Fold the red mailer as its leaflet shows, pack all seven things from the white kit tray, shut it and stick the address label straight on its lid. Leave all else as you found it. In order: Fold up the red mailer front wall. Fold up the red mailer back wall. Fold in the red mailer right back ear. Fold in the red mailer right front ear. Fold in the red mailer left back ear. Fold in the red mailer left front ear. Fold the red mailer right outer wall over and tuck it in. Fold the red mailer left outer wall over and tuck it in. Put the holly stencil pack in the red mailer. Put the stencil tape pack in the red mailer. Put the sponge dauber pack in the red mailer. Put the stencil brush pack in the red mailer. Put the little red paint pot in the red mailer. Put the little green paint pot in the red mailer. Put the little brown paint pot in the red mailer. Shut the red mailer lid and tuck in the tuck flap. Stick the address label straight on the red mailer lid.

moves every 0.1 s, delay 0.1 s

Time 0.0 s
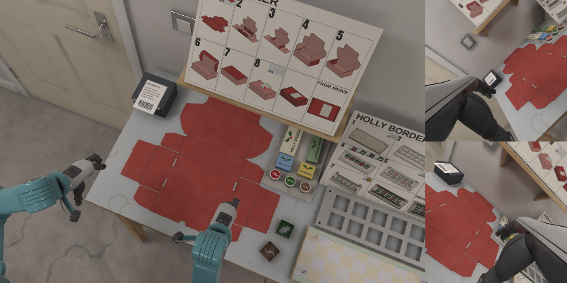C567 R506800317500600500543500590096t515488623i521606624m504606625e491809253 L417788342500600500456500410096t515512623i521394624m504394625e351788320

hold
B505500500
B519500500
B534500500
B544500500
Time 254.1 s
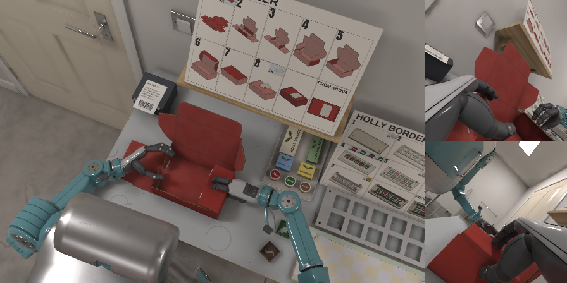C567 R507832350443578525428438531048t515513625i521575626m504577625e566800265 L461833370592507462461520410064t521486625i521410626m505404625e367821311

Lt495494499i500507500m499507500
Lt495495499i500507500m499507500
Li500506500m499507500
L500503500t494500500i500504499
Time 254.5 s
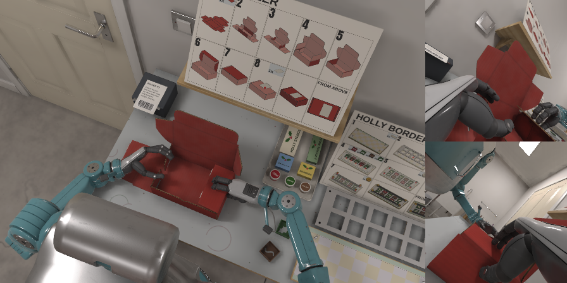C567 R507832350443578525428438531048t515513625i521575626m504577625e566800265 L461833369592507462461520410049t521480624i521419626m505412625e367821311

Lt494503500m499504500
Lt494505501i500499500m499504500
R500501501499499498500i500501500 L500503499t495495500i500502500m499505500
R499503501498498494500i500502500m500501500 L499503497500499501500t495492499i500504500
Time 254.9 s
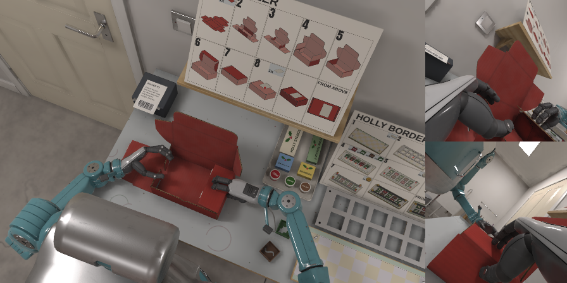C567 R507832350443579525428438531048t515513625i521575626m504577625e566800265 L461833370592507462461521410049t521482624i521421625m505415625e367821311

R498503501496499490500t500501500i500504500m500502500e508488509 L498504495500499502500t495491498i500505499m500505499
R497503501495500488500m500503500 L498504495500498503500t496495499i500504500m500506500
R496503501494500487500 L498504496t496501500i500502500
R495503502494499486500t500501500m500502500 L499503497t496505501i501500500
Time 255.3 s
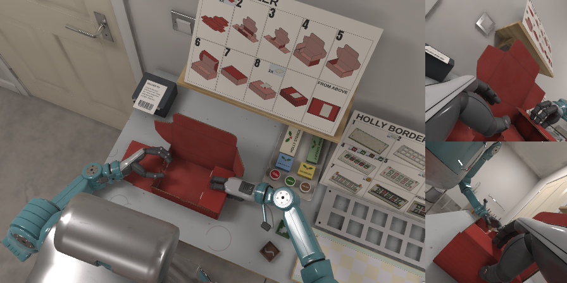C567 R507834350455587519419451534050t515513625i521579626m504579625e569796268 L461833368593510464463520409035t520472623i521426625m505418625e366820309

R496504502494499485500 Lt496507501
R496505502494500485500t500502500 Lt496508501i500499500
R496505501494500485500
R496504501494500486500 Lt496507501i500498501
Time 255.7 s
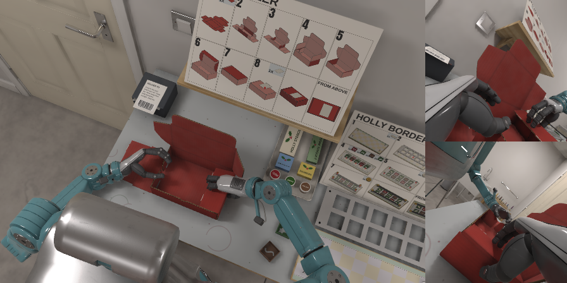C567 R506836351475596511411473537051t515514625i521579626m504580625e571790275 L461833368593510464463520409036t519474624i521426625m505420625e365820309

R497503501495500489500e500489516
R499502501m500499500 Lt496507500i500499500m499501500
hold
hold
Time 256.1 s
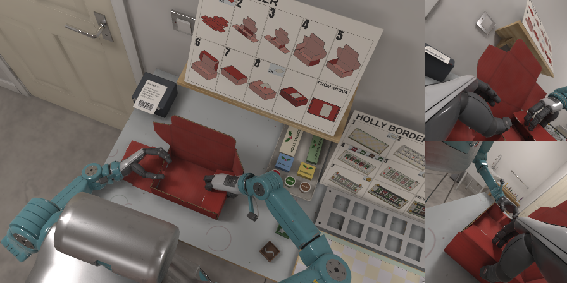C567 R505837351487599505408486538050t515514625i521579626m504580625e571786281 L461833368593510464463519409039t520476624i521424625m505420625e365820309

Ri501501499
R500501500500500499500i500497500
R502505499498500496500i500491500
R504509499497500493500t500500499i500488500 Lt495506501
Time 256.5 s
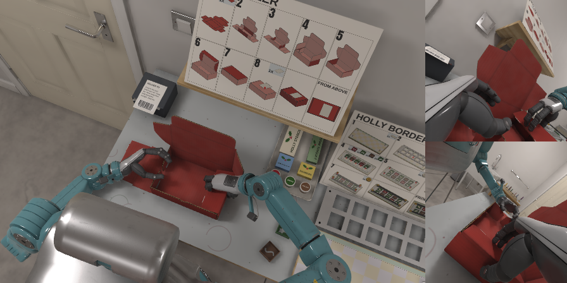C567 R506838351488599505408487538049t515514625i521578625m504580625e571786281 L461833368593510464463519409039t520477624i521424625m505421625e365820309

R505511499497500492500t500505500i500499500m500498500
R506512498497500492500t500507499i500500499
R505509498497500494500t500508499i500498499m500496499
Rt500506499i500496499
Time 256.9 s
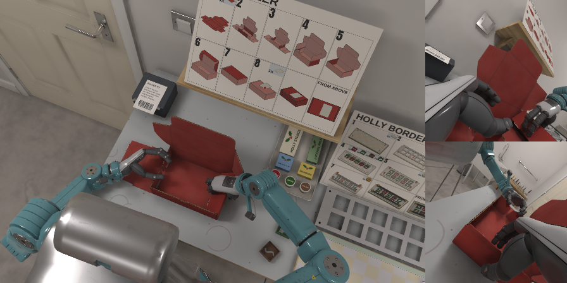C567 R508842350499600501408499538042t515519624i521575625m504578625e570786283 L461833368593510464463519409040t520478624i521424625m505421625e365820309

Rm500497500
Rt500503500i500495500
Rm500498500
Rt500502500m500497500
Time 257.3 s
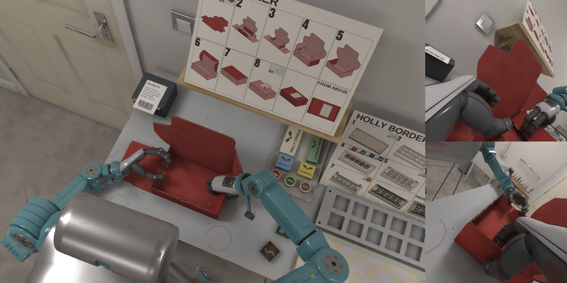C567 R508842350500600500407500538035t515524623i521574625m504575625e570785284 L461833368593510464463519409040t520478624i521424625m505421625e365820309

Rt500502500i499495499
hold
hold
Rt500503500i500495500m500497500
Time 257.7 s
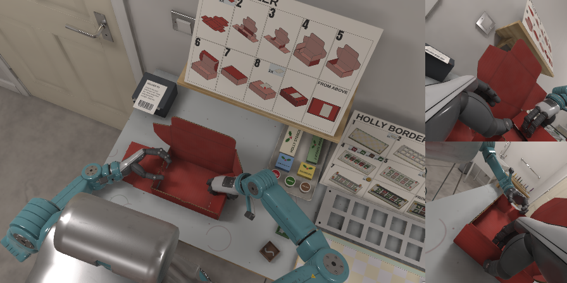C567 R508842350500600500407500538032t515526623i521572625m504574625e570785284 L461833368593510464463519409041t520478625i521424625m505421625e365820309

Rt500502500
R501501500t500503500
Rt500504499i500494499m500497499
R501502500
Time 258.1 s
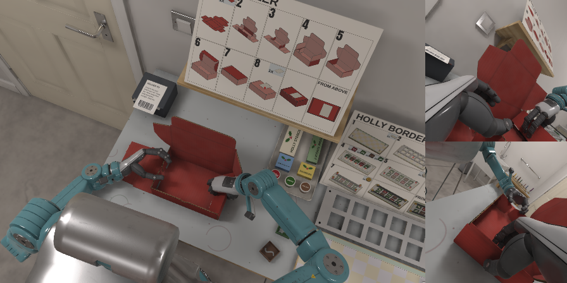C567 R508842350500600500407500538030t515527624i521571626m504572626e570785284 L461833368593510464463519409041t520478625i521424625m505421625e365820309

R501502500t500504499i500494499m500497499
R501503500t500504500i500494499
R501503500t500505499i500493498m500497499
R502503499500499500500t501506499i500493499
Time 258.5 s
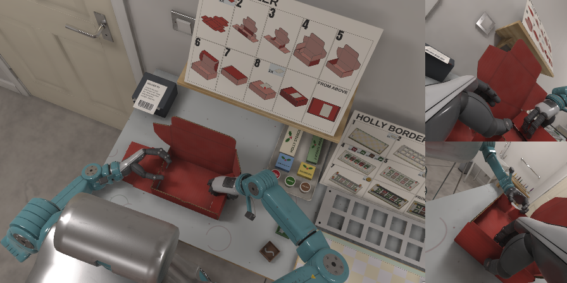C567 R508843350500600500407500538027t515528623i521570625m504571625e569786284 L461833368593510464463519409041t520478625i521424625m505421625e365820309

R502503499t501508498i499492498m500496499
Rt501508498i499491498
Rt501508498i499490498m500496500
Rt501509498i500490498
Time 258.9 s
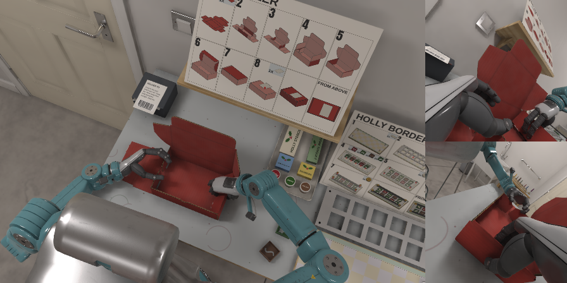C567 R509843350500600500407500537024t516530623i521569625m504570625e570786284 L461833368593510464463519409041t520478625i521424625m505421625e365820309

Rt501510497i500489497m500495499
Rt501512497i500488497
Rt501513497m500494499
Rt501513496i499487496m500494498
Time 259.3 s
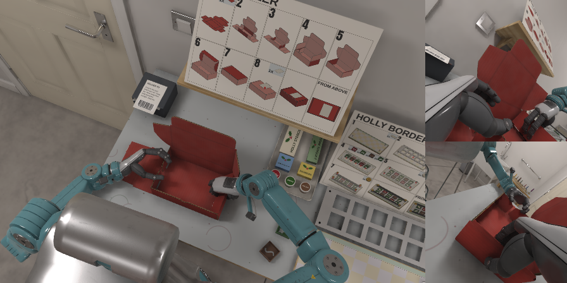C567 R509843350500600500407500537022t516531623i521568625m504569625e570786284 L461833368593510464463519409041t520478625i521424625m505421625e365820309

Rt501515496i499486496m500494498
hold
Rt502517495i499485496m500493498
hold
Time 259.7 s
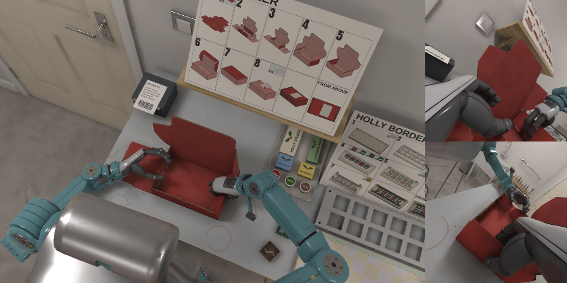C567 R509843349500600500407500537021t515532623i521567625m504568625e570786283 L461833368593510464463519409041t520478625i521424625m505421625e365820309

Rt502519493i500483495m500492497
hold
Rt502521492i499482494m501491497
hold
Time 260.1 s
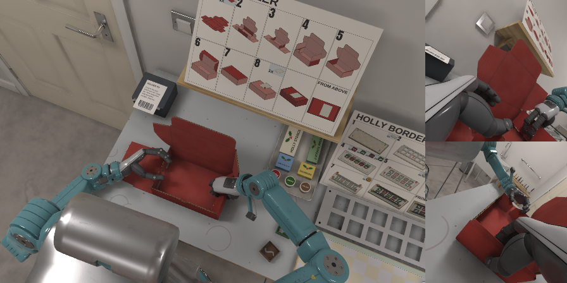C567 R509843349500600500407500537019t516533623i522567625m504567625e570786283 L461833368593510464463519409041t520478625i521424625m505421625e365820309

Rt502522492i499481494
hold
Rt503523491i500480493m500491497
Rt503524490
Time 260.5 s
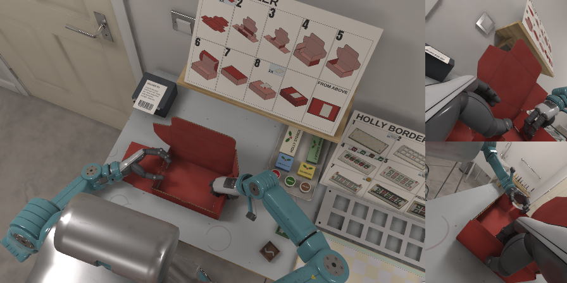C567 R509843349500600500407500537018t515533623i521565625m505566625e570786283 L461833368593510464463519409041t520478625i521424625m505421625e365820309

Rt503525490
R499501500t503526489i498479492m500491497
hold
Rt503527488i498478491m500491496
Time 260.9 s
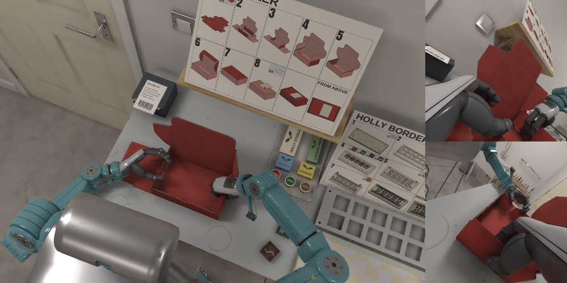C567 R509844349500600500407500537017t516533623i521565625m504565625e570786283 L461833368593510464463519409041t520478625i521424625m505421625e365820309

Rt503528487m500491496
hold
Rt504529487i500477491m501490496
hold
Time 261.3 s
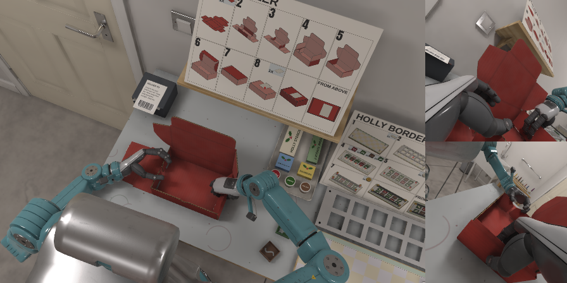C567 R509844349500600500407501537015t515534622i519564625m504565625e570786283 L461833368593510464463519409041t520478625i521424625m505421625e365820309

Rt505530486i501476490
Rt505531485m500490496
Rt505532484i501476489
hold
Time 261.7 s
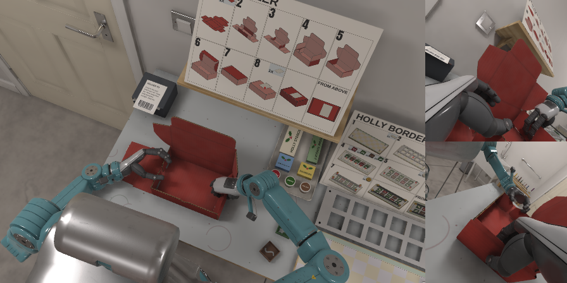C567 R509844349500600500407501537014t515535622i522563625m504564624e570786283 L461833368593510464463519409041t520478625i521424625m505421625e365820309

hold
hold
hold
hold
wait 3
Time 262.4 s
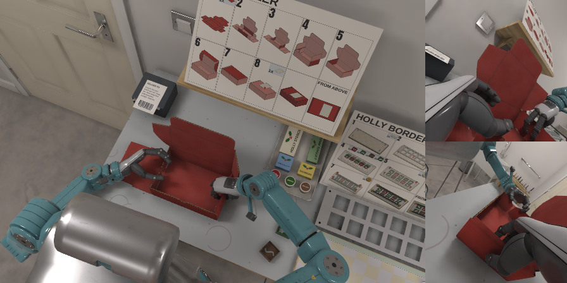C567 R509844349500600500407500538009t518536622i528560624m504561624e570786283 L461833368593510464463519409042t520480625i521424625m505421625e365820309

hold
Ri492478490m501493497
hold
Ri492477489
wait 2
Rt506530485i500479490
hold
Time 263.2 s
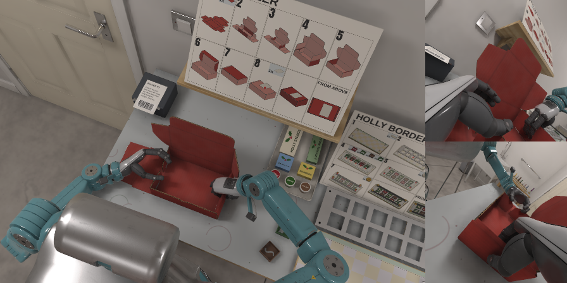C567 R509844349500600500407500537009t513537622i518560624m505561624e570786283 L461833368593510464463519409042t520480625i521424625m505421625e365820309

hold
R499501500
hold
R500501499
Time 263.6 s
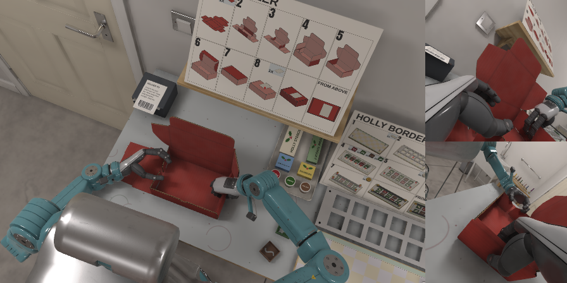C567 R509844349500600500407500537009t515537622i521560624m505561624e570786283 L461833368593510464463519409042t520480625i521424625m505421625e365820309

R500502499
R501502499
hold
hold
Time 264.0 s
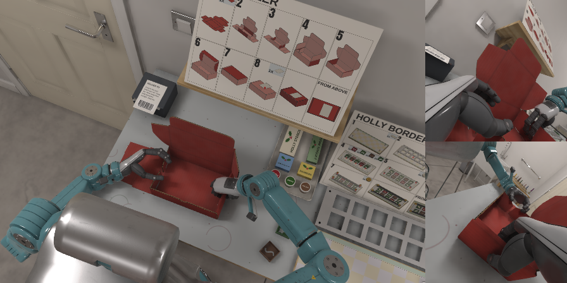C567 R509844349500600500407500537008t515538621i521560624m505561624e570786283 L461833368593510464463519409042t520480625i521424625m505421625e365820309

hold
Rt507528486i499478490
hold
Rt506528485i496477489
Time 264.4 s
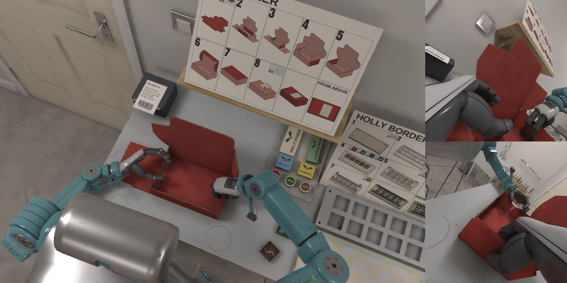C567 R509844349500600500407500537007t518538622i528559624m505561623e570786283 L461833368593510464463519409042t520480625i521424625m505421625e365820309

Rt502529485i490477488
hold
Ri498478489
hold
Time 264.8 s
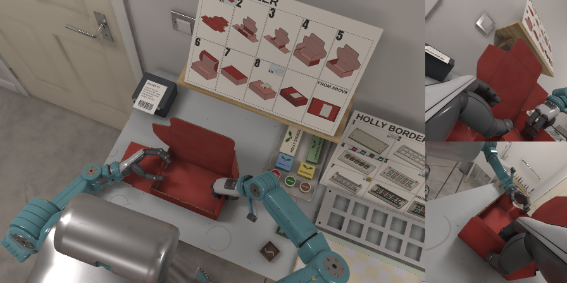C567 R509844349500600500407500537007t517538621i522560624m505561623e570786283 L461833368593510464463519409042t520480625i521424625m505421625e365820309

hold
Ri501479490
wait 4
R500502502
R500503502
R500504502
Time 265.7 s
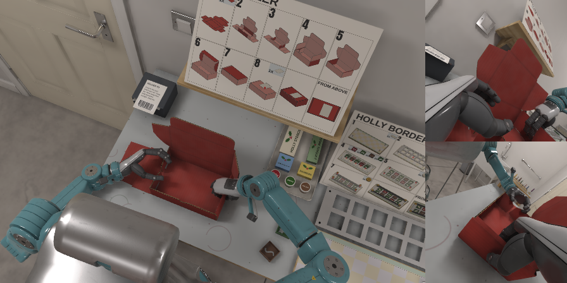C567 R509844349500600500407500537007t517538621i519560624m505560623e570786283 L461833368593510464463519409042t520480625i521424625m505421625e365820309

R500505502t504528486
R500506502
hold
R500507502
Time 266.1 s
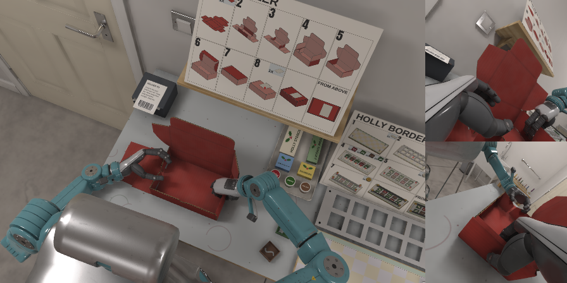C567 R509844349500600500407500537006t516538621i519559623m505560623e570786283 L461833368593510464463519409042t520480625i521424625m505421625e365820309

R500508502
R500508502t503528485i501481491m500494497
R500509502
hold
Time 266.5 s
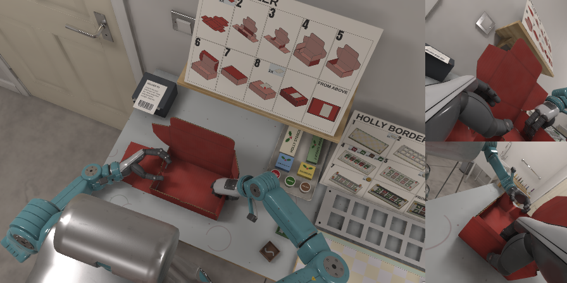C567 R509844349500600500407500537005t516539621i520559623m505560623e570786283 L461833368593510464463519409042t520480625i521424625m505421625e365820309

hold
hold
hold
hold
R499508501503500499500t502521491i499485494m500497499
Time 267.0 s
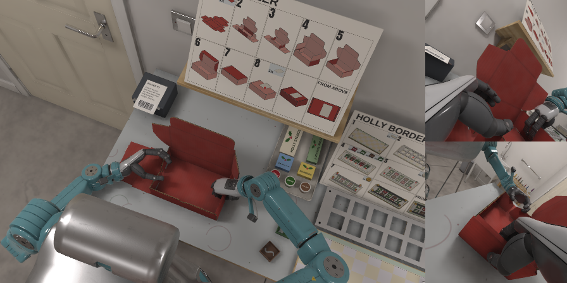C567 R510845349500600500407500537004t517540620i521559623m505559622e570786283 L461833368593510464463519409042t520480625i521424625m505421625e365820309

R499509499505500498500t501516494i499489496m500498500
R499510499507500496500t501512495i499491497m500499500
R499511499508500496500t501510497i500492498m499500500
R499512499509500496500t501509497i500494498m500501500
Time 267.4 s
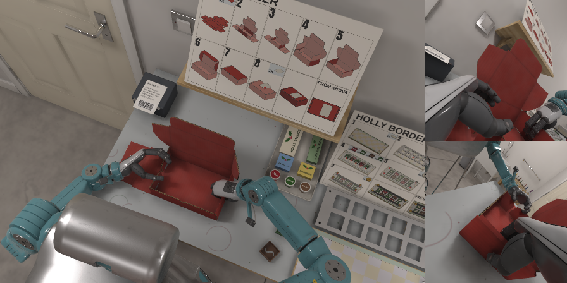C567 R509845349503600509407500537006t516539621i520559623m505560623e571787281 L461833368593510464463519409042t520480625i521424625m505421625e365820309

R499511499510500495500t501508498i500495499
R499509498511500495500t501507498
R500508498511500495500t501510497i500494498m500498500
R500507498511500496500t501510497i500493498
